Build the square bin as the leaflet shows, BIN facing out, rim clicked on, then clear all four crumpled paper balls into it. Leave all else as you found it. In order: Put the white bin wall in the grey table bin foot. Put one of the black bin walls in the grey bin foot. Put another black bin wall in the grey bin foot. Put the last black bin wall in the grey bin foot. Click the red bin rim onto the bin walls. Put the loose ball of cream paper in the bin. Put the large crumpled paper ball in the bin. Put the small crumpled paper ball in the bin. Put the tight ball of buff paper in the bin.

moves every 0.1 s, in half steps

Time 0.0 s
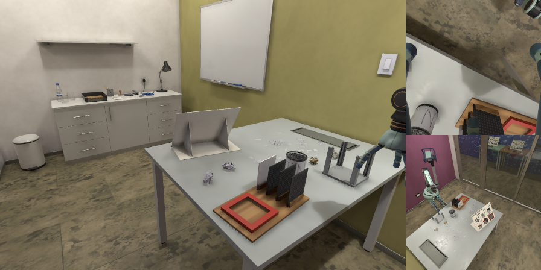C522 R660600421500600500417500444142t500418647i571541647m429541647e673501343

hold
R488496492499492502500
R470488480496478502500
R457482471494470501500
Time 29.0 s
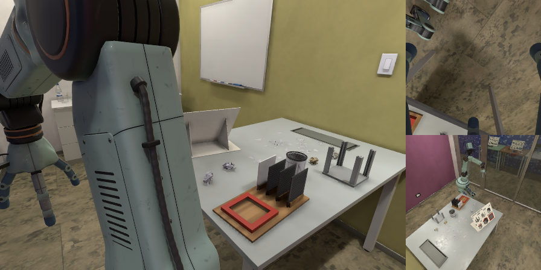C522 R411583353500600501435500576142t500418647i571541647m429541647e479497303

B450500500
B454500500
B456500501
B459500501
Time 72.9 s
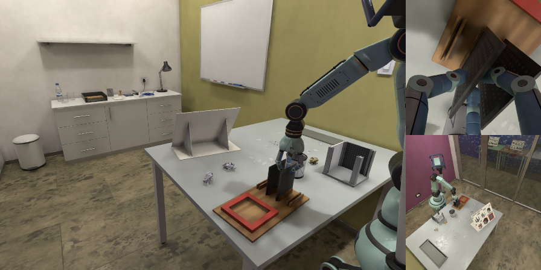C522 R586617450501600500436500577017t500484646i514508646m485508646e643498416

Rt500504500i496498500m504498500
Rt500504500i496498500
Rt500504500i496498500m504498500
Rt500504500i496498500m504498500
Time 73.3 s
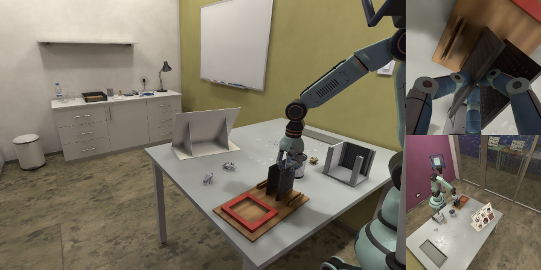C522 R586617450501600500436500577008t500488647i510506647m489506646e643498416

Rt500499500i496497500
Ri495497500m499500500
Ri495496500
Rt500508497i492494495m508495496
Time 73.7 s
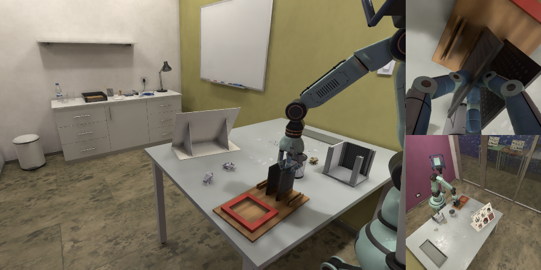C522 R586617450501600500436500577006t500486647i506504648m490506646e643498416

Rt500521489i478487481m524486483
Rt500530480i468481466m534480469
R500496500t500531478i466479463m534480466
R500488500
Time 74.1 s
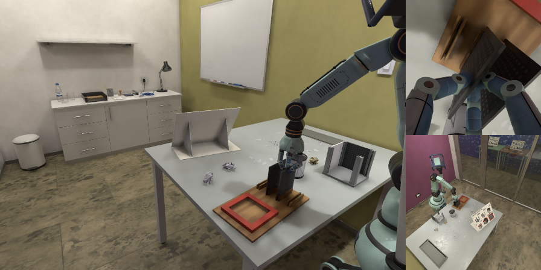C522 R586616450501600500436500577000t500490646i504504646m494504644e643498416

R499476502t500530478
R499464502
R500452500
R501442498
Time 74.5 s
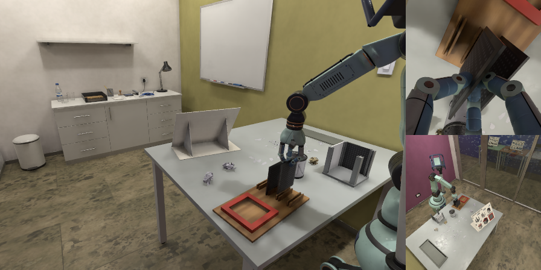C522 R586607450500600501436500577000t500490645i504504646m494504644e647497413

R500428500
R500416500
R500406500
R500408500
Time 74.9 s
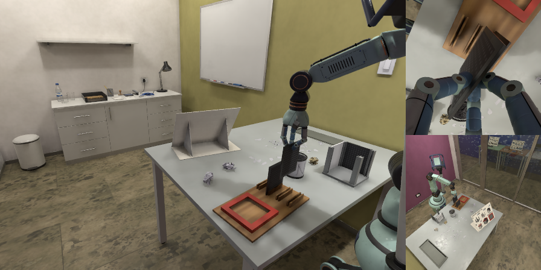C522 R586588450500600501436500577000t500490645i504504646m494504644e655495408

R507416504
R516424513
R532446528500502500500
R554472545
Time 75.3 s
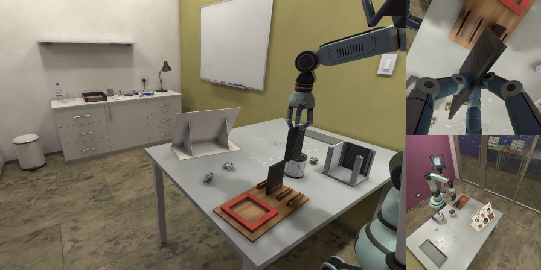C522 R592574455500600501437499577000t500491645i504504646m494504644e660495404

R569492555501502498500
R575500560501504498500
R579502562
R577502561501502498500
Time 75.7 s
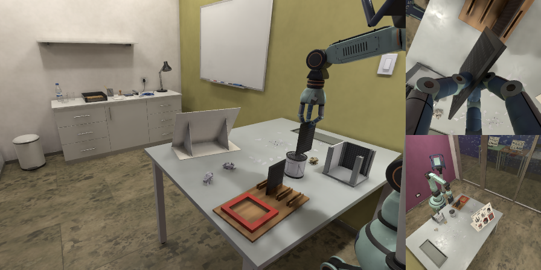C522 R608574468500600500438500579000t500491645i504504646m494504644e659494399

R576500555501502498500
R581498552501502498500
R584500544501504498500
R589504540
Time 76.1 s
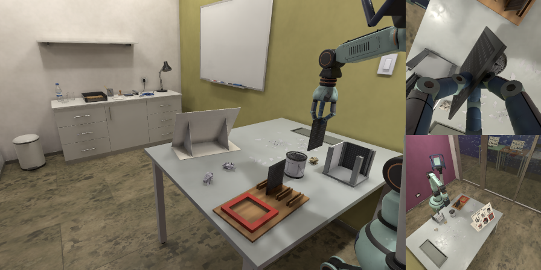C522 R626573479499600500440499580000t500491645i504504646m494504644e655494397

R592506535501502498500
R592504532502504497500
R592502528
R589502518501502498500
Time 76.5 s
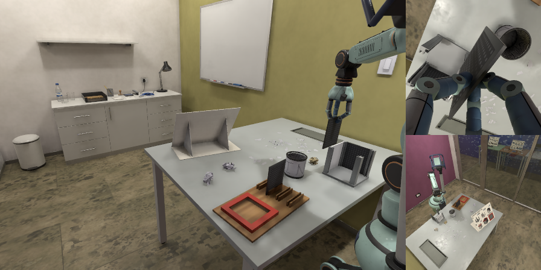C522 R646574485499600501442499581000t500491645i504504645m494504644e650495399

R594502507499502497500
R596502497499502497500
R596500489501502498500
R598500486501504498500
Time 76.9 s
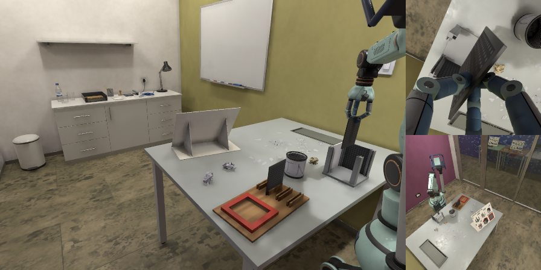C522 R667574484499600501443499582000t500491645i504504645m494504644e647495400

R591502486
R584504486
R570508489
R552512494499502497500
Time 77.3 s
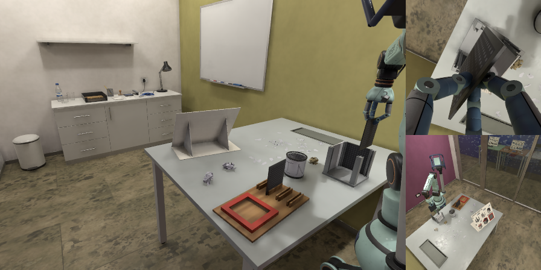C522 R684575481499600501444499583000t500491645i504504645m494504644e645496404

R533516498
R514520500
R503518499
R500508500
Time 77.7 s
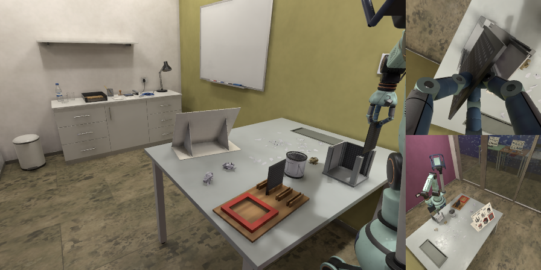C522 R687578481500600501444499583000t500491645i504504645m494504644e646496406

hold
hold
R500506500500498500500
R502510501501496498500
R503510502
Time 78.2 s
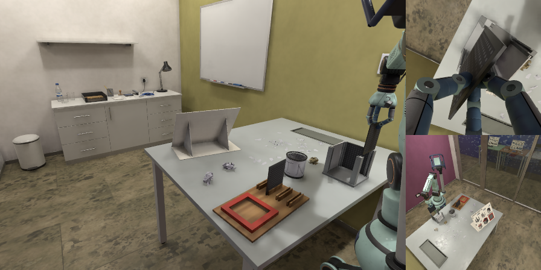C522 R687580481501600501443499582000t500491645i504504645m494504644e646496407

R502506501
R502506501
R500506500
R500506500
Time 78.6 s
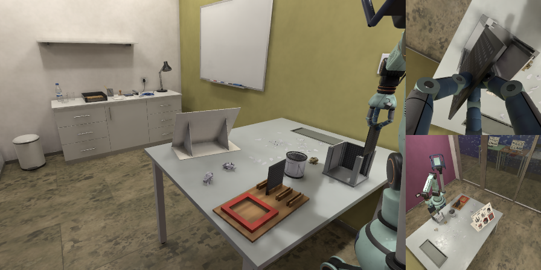C522 R688581482501600502443499582000t500491645i504504645m494504644e647496407

R500506500
R500508500
R500510500
R500512500
